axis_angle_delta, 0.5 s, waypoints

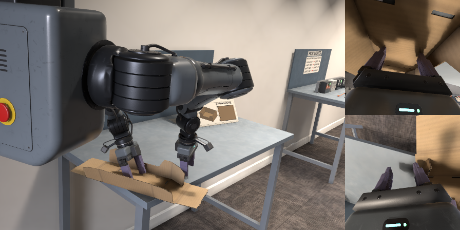R 617 -169 902, 24 0 -97, -97 0 -24, 56. L 510 -3 869, 0 -43 -90, 100 1 0, 84. Base. Camera -463 -503 1449, 89 34 -29, 38 -92 9

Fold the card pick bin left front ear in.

right position: -2.1 6.8 0.3; rotation: 0.00 1.00 0.01 7.7; gripper: 1.7
left position: 0.0 0.1 -0.7; rotation: 0.83 -0.52 0.20 0.2; gripper: 8.4
base: 0.0 0.0 0.0
